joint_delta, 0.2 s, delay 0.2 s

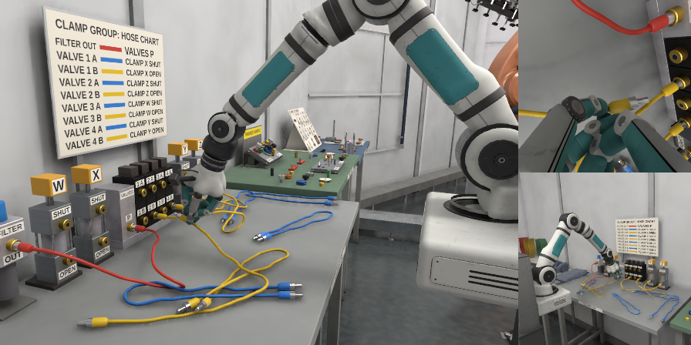R joints -4 31 104 -3 21 77, 690 38 73, 41 1 -91, 31 -94 13, 14, tips 0 -8 146, -20 7 93, 16 23 147, -5 7 148, 12 4 124. Torso joints 670. Base. Camera 159 806 393, 40 -89 -22, -91 -41 1

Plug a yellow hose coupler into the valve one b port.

R507557425575517368486t500504498i500500501m500499500r502496498l500500500 B500500500
